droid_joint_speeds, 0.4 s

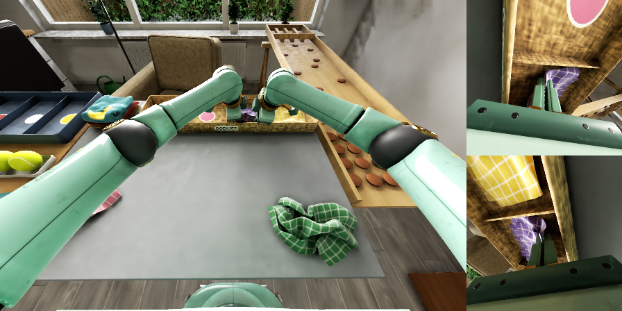R joints 89 21 -74 71 81 -82 -14, 722 -98 808, 46 16 -87, -89 9 -45, 3. L joints 90 -3 -69 45 74 -80 -19, 740 -17 805, 45 -17 -88, 89 8 44, 3. Torso joints 182. Base. Head 0 52. Camera 216 0 1206, 62 0 -78, 0 -100 0

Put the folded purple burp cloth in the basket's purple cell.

[-0.02, -0.01, 0.00, -0.03, -0.02, 0.04, -0.04, 0.84, -0.02, 0.00, -0.01, 0.00, -0.02, 0.02, 0.01, 0.84, 0.000, 0.000, 0.000, 0.000, 0.00, 0.00]
